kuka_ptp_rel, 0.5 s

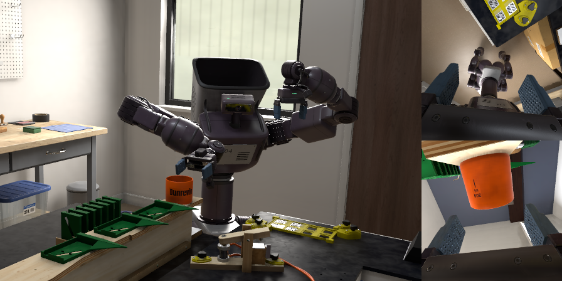R joints 147 80 -116 126 -149 105 120, 735 -321 235, 71 -67 -23, 69 73 0, 94. L joints 142 59 -59 97 117 -115 79, 633 86 414, 0 0 -100, 0 -100 0, 94. Torso joints 84. Camera 2370 -745 654, -94 28 -18, 28 96 4

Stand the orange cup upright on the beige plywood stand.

R: PTP_REL {A1 3.90, A2 0.96, A3 3.08, A4 1.91, A5 3.79, A6 2.54, A7 -3.77}
